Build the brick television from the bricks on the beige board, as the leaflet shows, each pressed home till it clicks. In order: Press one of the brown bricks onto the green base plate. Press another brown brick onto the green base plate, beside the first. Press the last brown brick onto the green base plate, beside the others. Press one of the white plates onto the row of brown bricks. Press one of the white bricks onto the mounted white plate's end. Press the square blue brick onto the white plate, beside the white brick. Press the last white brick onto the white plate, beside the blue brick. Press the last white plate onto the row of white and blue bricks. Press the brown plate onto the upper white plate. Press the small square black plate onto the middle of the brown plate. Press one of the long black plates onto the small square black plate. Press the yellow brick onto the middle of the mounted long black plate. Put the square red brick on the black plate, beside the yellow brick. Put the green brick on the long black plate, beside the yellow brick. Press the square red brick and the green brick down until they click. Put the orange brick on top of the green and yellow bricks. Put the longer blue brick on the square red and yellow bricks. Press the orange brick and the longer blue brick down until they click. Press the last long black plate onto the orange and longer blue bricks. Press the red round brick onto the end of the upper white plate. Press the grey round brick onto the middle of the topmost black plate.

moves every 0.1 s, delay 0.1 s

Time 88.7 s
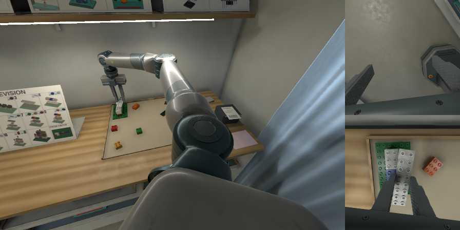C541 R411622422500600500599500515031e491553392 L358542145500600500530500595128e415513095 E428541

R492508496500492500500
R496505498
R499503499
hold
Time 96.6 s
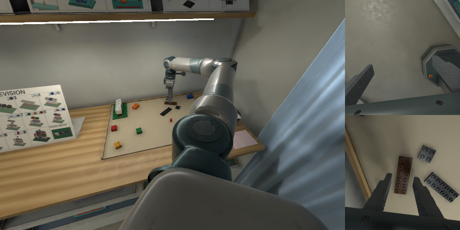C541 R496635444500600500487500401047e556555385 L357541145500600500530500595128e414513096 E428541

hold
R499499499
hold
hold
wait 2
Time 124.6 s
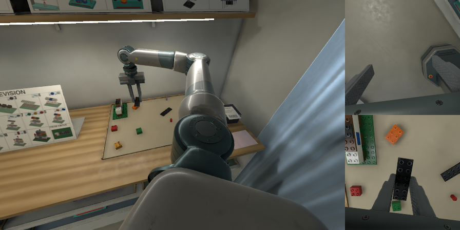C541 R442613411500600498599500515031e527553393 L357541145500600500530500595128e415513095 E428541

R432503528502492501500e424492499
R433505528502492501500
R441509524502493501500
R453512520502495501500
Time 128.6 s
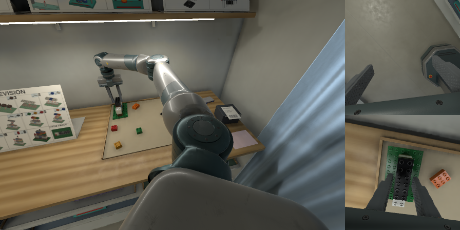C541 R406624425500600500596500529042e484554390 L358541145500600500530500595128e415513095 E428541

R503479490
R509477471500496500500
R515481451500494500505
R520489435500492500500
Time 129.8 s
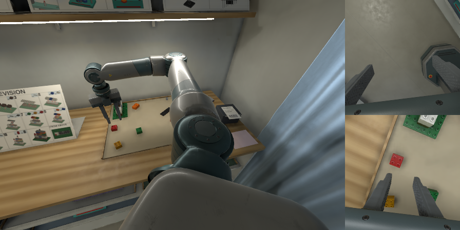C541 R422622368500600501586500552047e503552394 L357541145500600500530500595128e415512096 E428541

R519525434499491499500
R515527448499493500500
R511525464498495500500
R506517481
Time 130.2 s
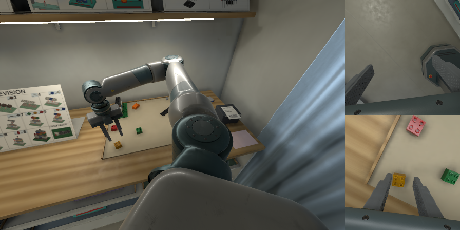C541 R427631350500600501581499559047e499556393 L357541145500600500530500595128e415512096 E428541

hold
hold
hold
hold
hold
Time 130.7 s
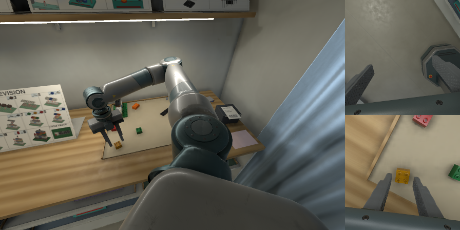C541 R427633347500600500580500560047e499557393 L357541145500600500530500595128e415512096 E428541

hold
R501500501
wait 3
R500511500e495500499
R500521500
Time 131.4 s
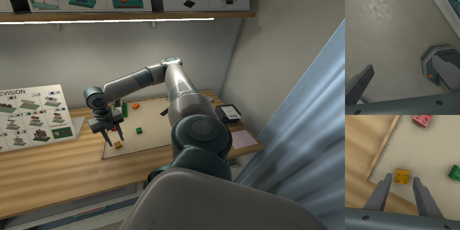C541 R427633348500600500580500560047e499557393 L357541145500600500530500595128e415512096 E428541

R500523499
R501516499
R501508500
R501503500500500500460
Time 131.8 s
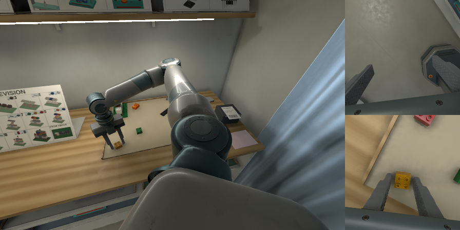C541 R427640348500600500580500560047e498558393 L357541145500600500530500595128e415513096 E428541

R501502500500500500460
R500502500500500500460
hold
hold
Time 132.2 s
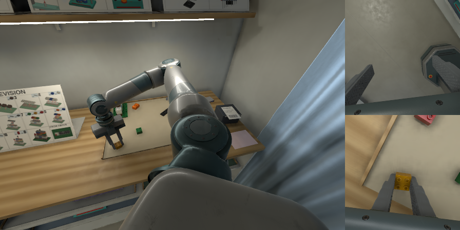C541 R427641348500600500580500560031e498559393 L357541145500600500530500595128e415513096 E428541

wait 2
R500491502
R499480506500501500500
R495466520500503500500
R491460536500505500500
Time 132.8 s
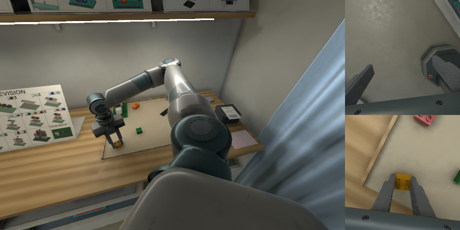C541 R427638349500600500580500559031e499557393 L357541145500600500530500595128e415512096 E428541

R487461551500507500500
R485466559501508500500
R483472562501508500500
R483476564501508500500e498491500 Le499500501
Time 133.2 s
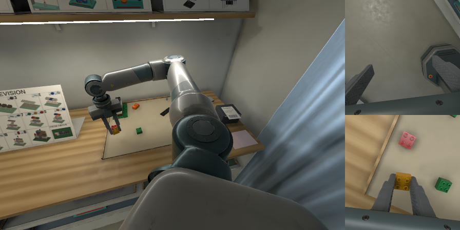C541 R423626363500600499584500554031e502554394 L357541145500600500530500595128e415513096 E428541

R483479565501508500500e493491499
R483482566501508500500
R483485567501509500500
R482488567502509501500
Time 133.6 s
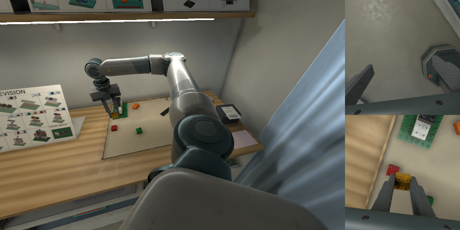C541 R416618389501600498590500544031e500551393 L357541145500600500530500595128e415512096 E428541

R482491568502509501500
R482494567502508501500
R484498559502508500500
R487502549502506500500
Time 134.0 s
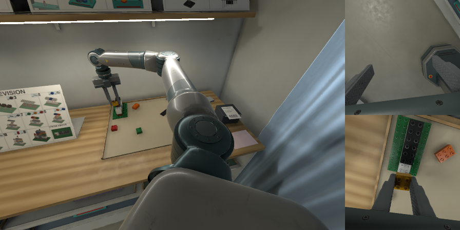C541 R410615409500600498593500536031e493550392 L357541145500600500530500595128e415512095 E428541

R491506535502505500500
R494509523
R497509512
R499506505
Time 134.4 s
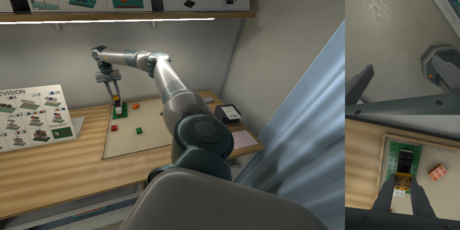C541 R406617424500600499596500529031e484551390 L358541145500600500530500595128e415512095 E428541

R500503501
hold
hold
hold
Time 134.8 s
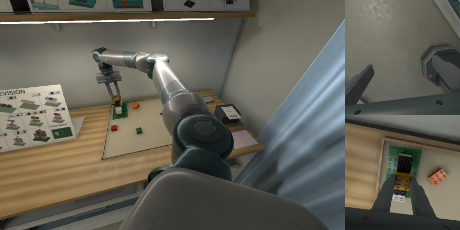C541 R406619425500600500596500529031e483552390 L358541145500600500530500595128e415512095 E428541

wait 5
R501501499500500501500
R501504499
R502505500
R501504500499500501500
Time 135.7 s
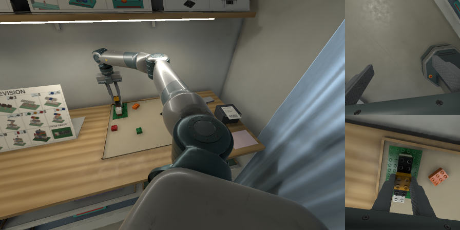C541 R406620425499600500596501529031e484552390 L358541145500600500530500595128e415512095 E428541

R501504499
R501504499
R502507499
R503509500500500499500
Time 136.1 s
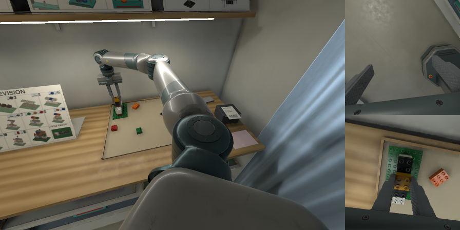C541 R406621425499600499596501529031e484553390 L358541145500600500530500595128e415512095 E428541

R503510500
hold
hold
hold
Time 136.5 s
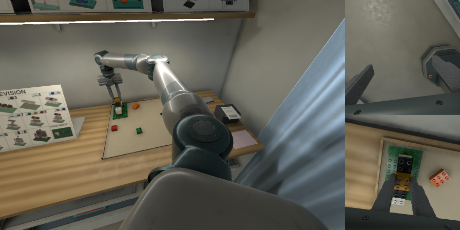C541 R406622425499600499596501529031e484554390 L357541145500600500530500595128e415513096 E428541

R502503499
R501500499500500500515
R501499499500500500511
hold
hold
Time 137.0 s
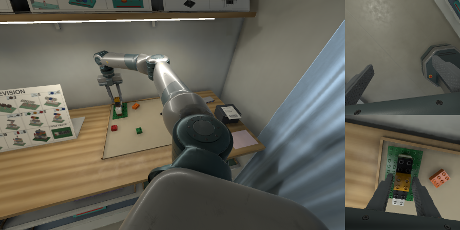C541 R406622425499600499596501529042e484553390 L357541145500600500530500595128e415512095 E428541

R501495499
R501487499
R501479496
R503476478e509488502
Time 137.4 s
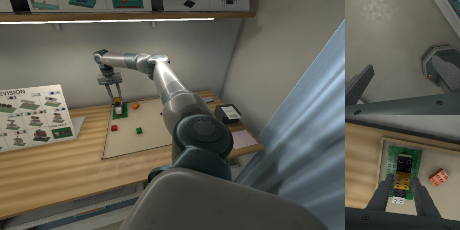C541 R406619424499600499596501529042e485552390 L358541145500600500530500595128e415512095 E428541

R506482457501500499503
R509494440
R510507433
R510517432
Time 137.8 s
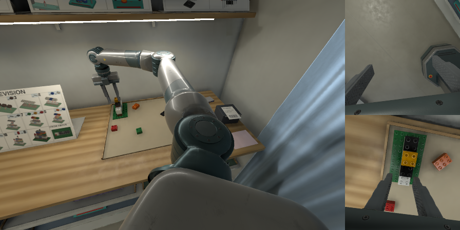C541 R408615411500600501596500529045e490550391 L358541145500600500530500595128e415513095 E428541

R509523433
R509530435
R509534439498500500504
R507534453e498509500
